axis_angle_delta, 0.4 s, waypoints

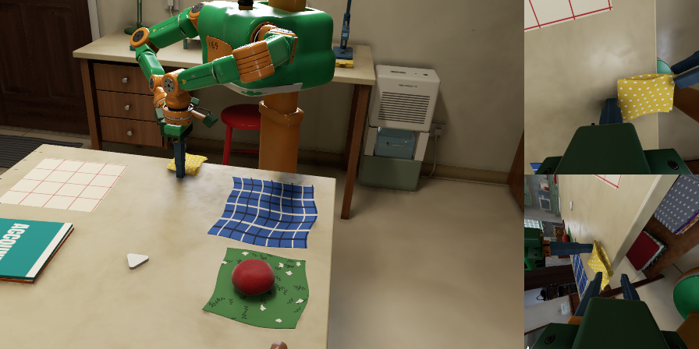R 272 35 12, 16 83 -54, -12 -52 -84, 34. L 332 147 14, 0 -1 -100, -75 -66 1, 0. Camera 796 1087 583, -53 -70 -48, -81 58 5

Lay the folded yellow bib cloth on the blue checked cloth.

right position: 0.4 1.4 -0.2; rotation: 0.01 -0.86 -0.51 0.3
left position: 0.0 0.0 0.0; rotation: -0.84 0.54 0.01 0.1
